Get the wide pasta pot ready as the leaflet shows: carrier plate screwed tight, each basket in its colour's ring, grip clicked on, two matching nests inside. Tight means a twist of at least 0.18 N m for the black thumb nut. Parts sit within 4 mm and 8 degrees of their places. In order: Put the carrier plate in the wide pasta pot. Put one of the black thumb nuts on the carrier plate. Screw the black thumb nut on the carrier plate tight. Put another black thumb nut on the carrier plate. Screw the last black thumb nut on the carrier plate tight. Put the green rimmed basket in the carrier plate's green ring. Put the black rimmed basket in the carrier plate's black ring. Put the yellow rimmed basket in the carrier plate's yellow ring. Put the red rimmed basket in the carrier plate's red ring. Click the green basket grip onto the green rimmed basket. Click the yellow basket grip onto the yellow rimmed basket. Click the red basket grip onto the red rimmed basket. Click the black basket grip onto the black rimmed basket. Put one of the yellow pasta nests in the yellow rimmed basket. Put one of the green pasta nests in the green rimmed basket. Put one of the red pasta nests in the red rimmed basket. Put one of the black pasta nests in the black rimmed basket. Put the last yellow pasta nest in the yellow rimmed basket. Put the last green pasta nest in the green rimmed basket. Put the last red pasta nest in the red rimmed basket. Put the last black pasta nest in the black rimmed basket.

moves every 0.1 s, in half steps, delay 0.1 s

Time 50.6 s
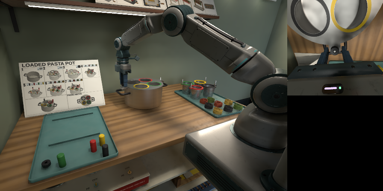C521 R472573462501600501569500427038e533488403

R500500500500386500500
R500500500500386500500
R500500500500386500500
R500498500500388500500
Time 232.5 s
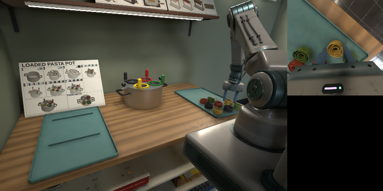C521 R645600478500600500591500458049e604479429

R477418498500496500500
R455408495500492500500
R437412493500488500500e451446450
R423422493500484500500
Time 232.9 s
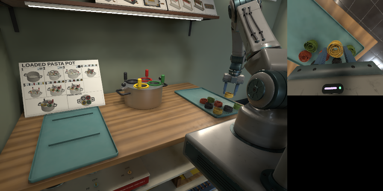C521 R639584477500600501592500462049e597468420

R413432491498480501500
R409440491498476501500
R403446492500474500500
R399452493500474500500
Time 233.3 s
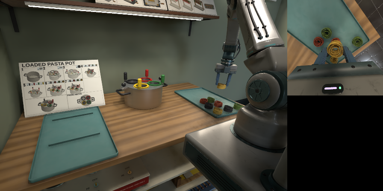C521 R621570476500600501597500476049e588459409

R398456492498474501500
R398458492498474501500
R396462492500474500500
R394466492500474500500
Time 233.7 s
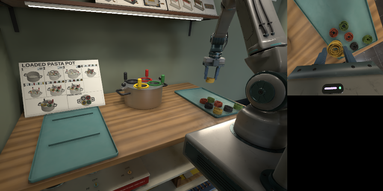C521 R599561474500600500600500495049e582454400

R393470490500474500500
R394472492500474500500
R393474490500474500500
R391478491498474501500
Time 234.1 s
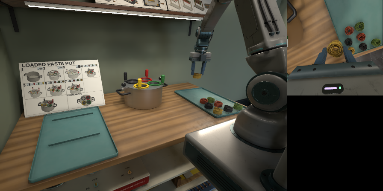C521 R577555472500600501599500514049e577452394

R389482491498474501500
R389484491500474500500e464506491
R389486491501476502500e463508491
R388488490501476502500
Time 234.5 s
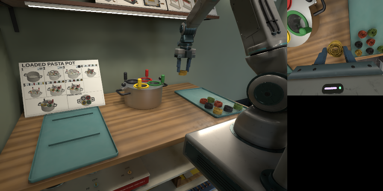C521 R554551470500600500595500532049e570453392

R391492491500474500500
R389498491500474500500
R389504491500474500500
R389510491500476500500
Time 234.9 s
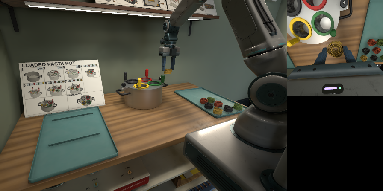C521 R531549468500600500587500549049e562457394

R389516491501476502500
R394528492501480502500
R401540493501484502500
R420552495500490500500
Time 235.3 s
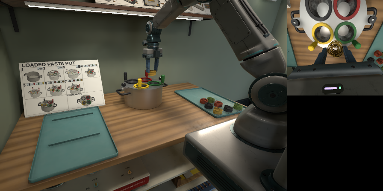C521 R509554466500600500579500562049e551465397

R447558497500494500500
R473552500
R491536500
R500520500
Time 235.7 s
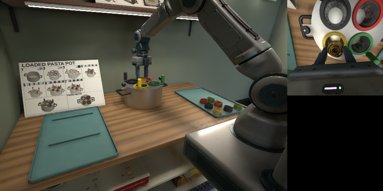C521 R498565466500600500576500565049e546471400

R502510499
hold
hold
hold
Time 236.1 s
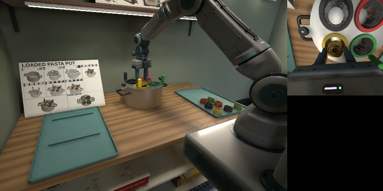C521 R499567465500600500576500565049e545471400

R499502498
R499506498
R499514498
R502518499
R503518501
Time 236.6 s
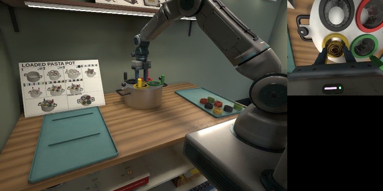C521 R498569465500600500576500565049e545472401

R501514502
R500510500
R500508500
hold
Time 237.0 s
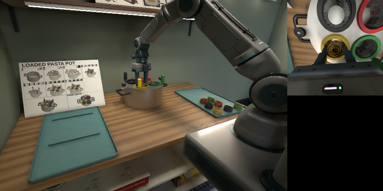C521 R498572465500600500576500565049e544473401

hold
hold
R500500500500500500514
R500500500500500500511
hold
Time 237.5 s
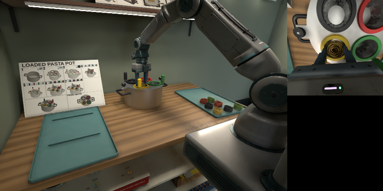C521 R498572465500600500576500565063e544473401

hold
R500498500
R500494500
R502488499
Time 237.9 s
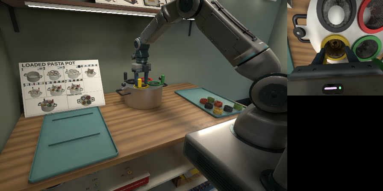C521 R498572465500600500576500565060e544473401

R502486499
R500488500
hold
R500498500
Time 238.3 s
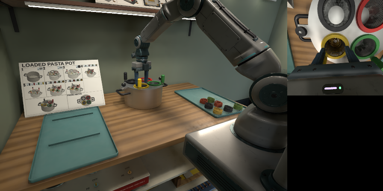C521 R498570465500600500576500565060e545472401

hold
hold
R500478500
R504454500500500500504
R524428499500502500500e523468478
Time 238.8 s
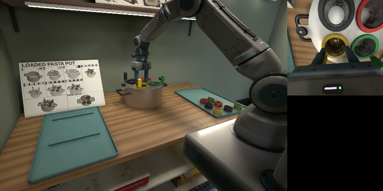C521 R498567465500600500576500565062e546470400

R551420500500504500500e536456474
R580432499500510500500e551450473
R604454499498514501504e559450476
R615476498498520501500
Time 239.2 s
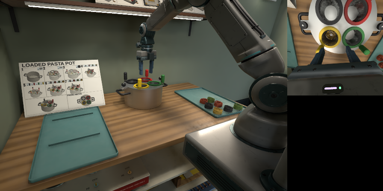C521 R511552465500600501579500561068e556461394

R619488498500524500500
R618498496499526498500
R618502496499528498500
R617508499500528500500
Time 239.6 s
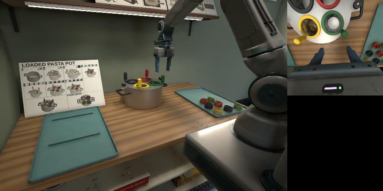C521 R535550465499600500588500547068e567453390

R617512499500528500500
R616514497499528498500
R615514498499528498500
R615518495500526500500
